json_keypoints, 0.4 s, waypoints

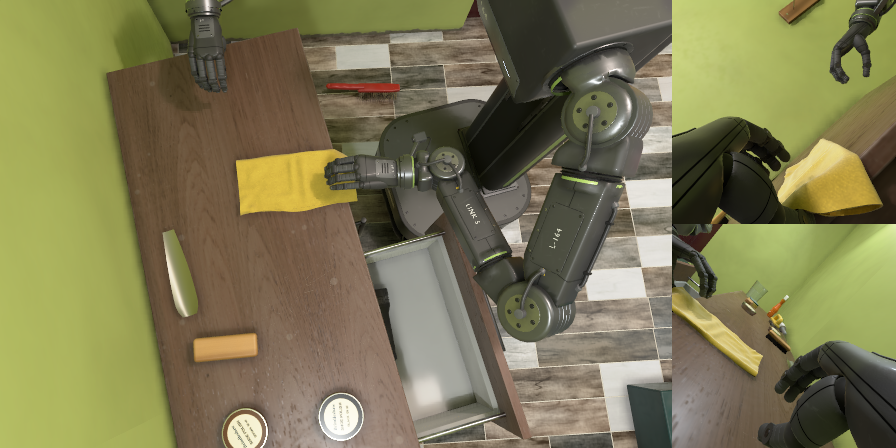R 607 -126 867, 8 48 -88, 15 86 48, 30, tips 13 18 105, 17 61 105, 4 60 105, -11 61 102, -23 63 92. L 430 107 824, 70 -18 -69, -67 17 -72, 48, tips 13 -9 105, 18 -70 105, 3 -70 106, -11 -68 102, -23 -70 92. Camera 528 391 1719, -7 -21 -98, -96 27 1
{"right": {"points": [596.9, -183.0, 971.9, 603.3, -147.4, 854.8, 610.6, -104.4, 878.9], "thumb": [12.9, 18.1, 104.8], "index": [17.3, 60.6, 105.2], "middle": [3.6, 60.4, 105.2], "ring": [-10.9, 61.4, 102.2], "little": [-23.3, 62.8, 92.1]}, "left": {"points": [346.6, 128.4, 907.0, 407.4, 112.8, 799.2, 453.3, 101.1, 848.5], "thumb": [12.8, -9.1, 104.6], "index": [17.8, -70.4, 105.3], "middle": [3.4, -69.9, 105.5], "ring": [-10.5, -68.4, 102.2], "little": [-23.1, -70.1, 92.2]}}

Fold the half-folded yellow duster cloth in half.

{"right": {"points": [596.7, -183.0, 972.1, 603.2, -147.6, 854.9, 610.5, -104.3, 879.1], "thumb": [13.0, 17.8, 104.8], "index": [17.2, 60.6, 105.2], "middle": [3.7, 60.4, 105.3], "ring": [-10.8, 61.4, 102.1], "little": [-22.6, 62.8, 91.9]}, "left": {"points": [348.2, 129.0, 921.0, 412.3, 112.1, 816.8, 451.5, 102.1, 858.9], "thumb": [12.8, -15.3, 104.6], "index": [17.8, -64.3, 105.3], "middle": [3.4, -63.8, 105.6], "ring": [-10.5, -63.6, 102.3], "little": [-23.2, -65.4, 91.6]}}
